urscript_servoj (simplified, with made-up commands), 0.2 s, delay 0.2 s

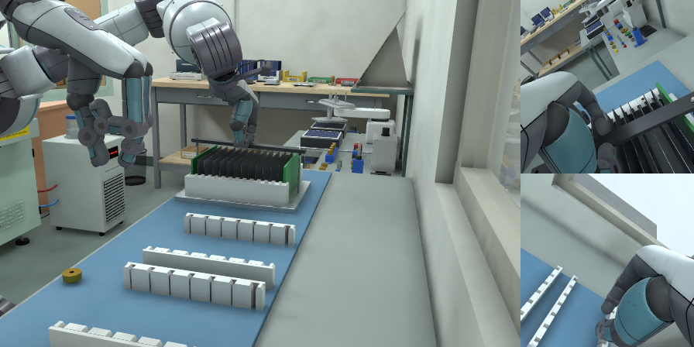R joints 149 78 -86 115 -101 87 -134, 669 -431 224, 0 0 -100, 98 -17 0, 2, tips 21 42 154, 24 74 155, 9 54 93. L joints 155 21 -114 95 94 -109 148, 763 93 118, 4 4 -100, -11 -99 -4, 6, tips 25 -38 133, 28 -72 135, 9 -56 79. Torso joints 280. Base. Camera 885 -949 351, -8 96 -27, 100 9 2
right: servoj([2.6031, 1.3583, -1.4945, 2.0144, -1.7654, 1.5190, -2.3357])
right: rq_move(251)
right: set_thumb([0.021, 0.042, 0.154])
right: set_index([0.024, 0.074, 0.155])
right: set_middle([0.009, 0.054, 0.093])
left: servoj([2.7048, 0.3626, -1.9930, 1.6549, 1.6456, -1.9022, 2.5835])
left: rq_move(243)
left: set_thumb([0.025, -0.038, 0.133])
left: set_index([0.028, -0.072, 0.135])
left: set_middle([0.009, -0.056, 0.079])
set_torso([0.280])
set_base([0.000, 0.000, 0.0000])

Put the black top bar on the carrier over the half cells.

right: set_index([0.024, 0.073, 0.155])
left: servoj([2.6946, 0.3635, -1.9944, 1.6601, 1.6392, -1.8970, 2.5922])
left: rq_move(255)
left: set_thumb([0.026, -0.050, 0.128])
left: set_index([0.030, -0.061, 0.129])
set_base([0.000, 0.000, 0.0001])
